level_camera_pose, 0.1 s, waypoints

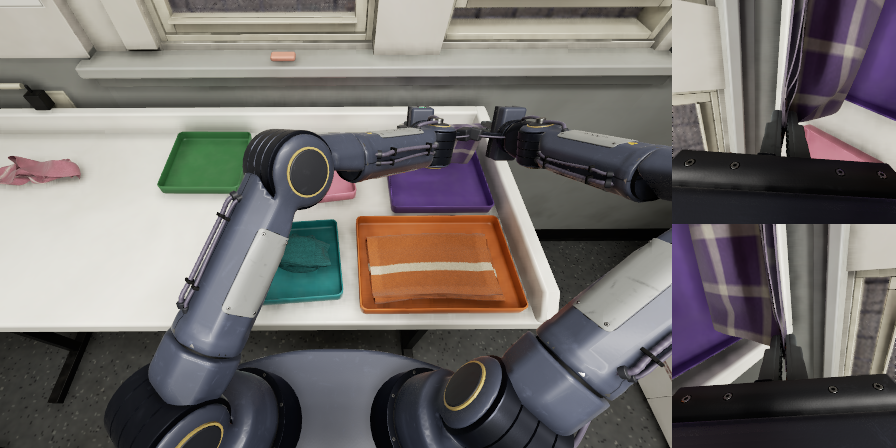R 372 520 637, 0 51 86, 0 -86 51, 4. L 180 521 637, -1 51 86, 0 86 -51, 5. Base. Head 0 56. Camera 748, 0 83 56, 100 0 0
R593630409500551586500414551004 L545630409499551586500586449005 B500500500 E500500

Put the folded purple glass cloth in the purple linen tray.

R597630411500551586499414551002 L548631411500550586500586450003 B500499500 E496498
